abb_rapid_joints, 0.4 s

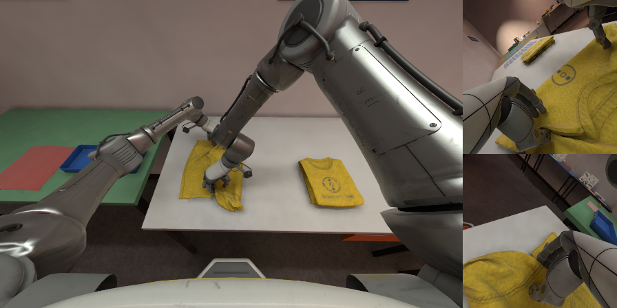R joints 112 13 -132 98 -148 -12 -117, 451 55 847, 2 -7 -100, -27 96 -7, 33, tips 15 26 134, 25 74 135, 6 77 135, -11 73 131. L joints 57 28 -48 65 100 -73 -69, 688 60 848, -3 -14 -99, 21 97 -14, 29, tips 15 -28 134, 25 -73 136, 6 -74 135, -11 -72 131. Torso joints 757. Base. Head 0 50. Camera 134 1 1450, 64 0 -77, 0 -100 0
T_ROB_R: MoveAbsJ [111.7,13.0,-131.9,98.4,-148.4,-11.8,-116.6], vmax, fine, tool0;
T_ROB_R: g_MoveTo 33.1;
T_ROB_R: Set_thumb [14.6,26.1,133.7];
T_ROB_R: Set_index [24.8,73.9,135.3];
T_ROB_R: Set_middle [6.4,76.9,135.2];
T_ROB_R: Set_ring [-11.3,73.2,131.5];
T_ROB_L: MoveAbsJ [57.0,27.5,-47.8,64.9,99.7,-72.9,-69.4], vmax, fine, tool0;
T_ROB_L: g_MoveTo 29.2;
T_ROB_L: Set_thumb [14.9,-28.3,134.1];
T_ROB_L: Set_index [25.0,-73.0,135.7];
T_ROB_L: Set_middle [6.5,-74.4,135.5];
T_ROB_L: Set_ring [-11.1,-72.1,131.4];
Set_torso [756.6];
Set_base [0.0,0.0,0.0];
Set_head [0.1,50.1];

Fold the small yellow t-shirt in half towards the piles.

T_ROB_R: MoveAbsJ [111.9,11.9,-131.5,97.9,-148.1,-11.5,-116.1], vmax, fine, tool0;
T_ROB_R: g_MoveTo 15.0;
T_ROB_R: Set_thumb [15.9,36.5,134.1];
T_ROB_R: Set_index [24.8,66.3,135.3];
T_ROB_R: Set_middle [6.5,67.9,135.3];
T_ROB_R: Set_ring [-11.2,64.9,131.5];
T_ROB_L: MoveAbsJ [57.1,27.7,-47.4,63.9,99.9,-73.5,-70.6], vmax, fine, tool0;
T_ROB_L: g_MoveTo 14.7;
T_ROB_L: Set_thumb [16.2,-35.2,134.0];
T_ROB_L: Set_index [25.0,-63.9,135.5];
T_ROB_L: Set_middle [6.5,-65.9,135.3];
T_ROB_L: Set_ring [-11.0,-64.0,131.4];
Set_base [-0.1,0.1,0.0];
